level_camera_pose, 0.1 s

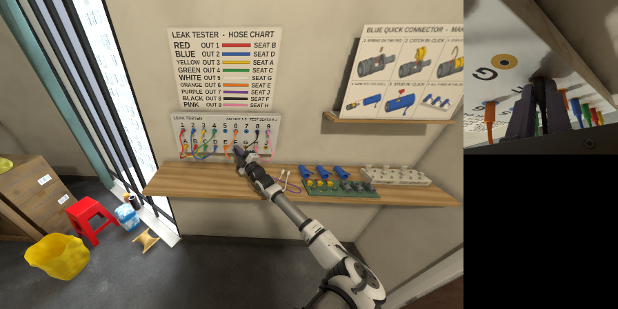R 22 386 653, -51 -26 82, -42 91 2, 13. Base. Camera 1365, 0 54 84, 100 0 0
R505597413449474582458591502013 B500500500

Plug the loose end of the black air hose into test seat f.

R505597413449474582458591502027
